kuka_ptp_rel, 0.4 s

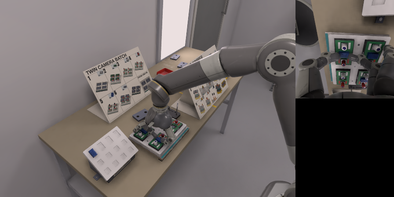R joints 7 26 15 103 -25 61 -13, 595 48 52, 0 0 -100, 99 14 0, 22, tips 0 -26 158, 30 115 164, 0 19 160, -30 119 162. Torso joints 624. Base. Camera 166 517 739, 59 -55 -59, -68 -73 0

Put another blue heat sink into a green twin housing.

PTP_REL {A1 0.09, A2 -0.19, A3 0.01, A4 0.11, A5 0.03, A6 0.07, A7 -0.12}
GRIP(22.1)
SET_thumb({thumb_x 0.0, thumb_y -3.8, thumb_z 1.1})
SET_middle({middle_x 0.0, middle_y 4.1, middle_z 1.9})
